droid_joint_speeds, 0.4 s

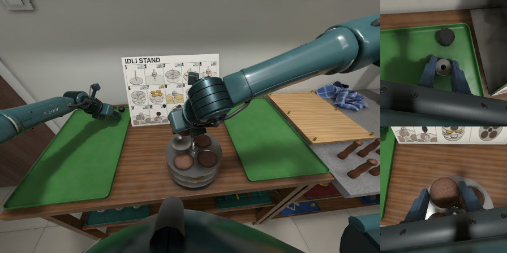R joints 115 26 -110 126 -115 67 91, 433 -28 173, 57 17 -81, 29 -96 0, 54. L joints 81 37 -100 53 -83 36 -7, 707 297 27, 58 -21 -79, -35 -94 0, 26. Torso joints 326. Base. Camera 111 -8 479, 72 -8 -69, -11 -99 0

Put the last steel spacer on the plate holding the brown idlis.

[-0.21, -0.15, -0.15, -0.03, -0.34, -0.08, 0.14, 0.53, 0.20, 0.08, 0.01, 0.14, -0.03, 0.18, 0.10, 0.84, 0.000, 0.000, 0.000, 0.000]
